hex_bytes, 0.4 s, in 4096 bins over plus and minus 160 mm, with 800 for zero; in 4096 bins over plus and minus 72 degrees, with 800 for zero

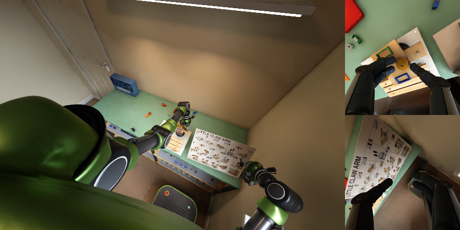R 384 673 137, 13 97 22, 21 19 -96, 41, tips 0 -30 145, 12 28 147, -12 29 147. L 100 875 541, -7 99 13, 44 15 -89, 30, tips 0 24 145, 12 -23 146, -12 -23 146. Base. Camera 1824, 0 79 61, 100 0 0

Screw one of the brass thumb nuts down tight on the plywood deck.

800800800800800800AB580080080080080080080080080081B7EE7FE7D6760306C26800800800800800800800800800800800800
